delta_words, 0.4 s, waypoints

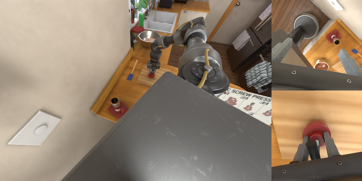R 159 653 626, 0 100 0, 100 0 -6, 33. L -253 116 34, 0 100 0, -11 0 99, 110. Base. Head -49 57. Camera 1627, 0 84 54, 100 0 0

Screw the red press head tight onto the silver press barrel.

R left 60 up 50 near 70 ccw 11 close 9 L left 1 down 1 near 1 tipaway 0 B500500501 E501500
